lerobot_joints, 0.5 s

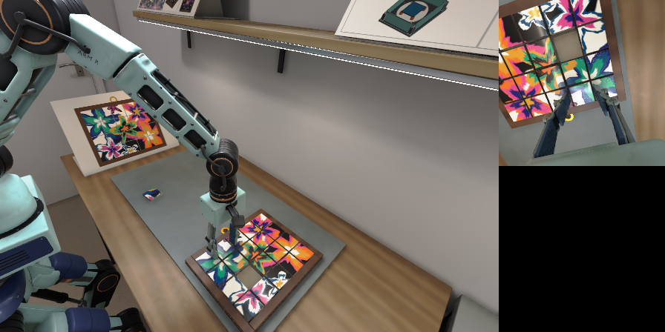R joints 36 38 -4 100 3 42 48, 422 -326 50, -1 -1 -100, -100 0 1, 58. Torso joints 330. Base. Camera 163 -657 598, 59 58 -56, 72 -69 6
{"j1.pos": 36.1, "j2.pos": 38.4, "j3.pos": -4.4, "j4.pos": 99.6, "j5.pos": 3.2, "j6.pos": 42.2, "j7.pos": 47.8, "grip.pos": 42, "t1.pos": 330.3, "forward.pos": 0.0, "left.pos": 0.0, "turn_left.pos": 0.0}

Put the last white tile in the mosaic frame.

{"j1.pos": 35.1, "j2.pos": 35.9, "j3.pos": -4.6, "j4.pos": 100.7, "j5.pos": 3.0, "j6.pos": 43.5, "j7.pos": 48.5, "grip.pos": 42, "t1.pos": 330.3, "forward.pos": 0.0, "left.pos": -0.2, "turn_left.pos": 0.0}
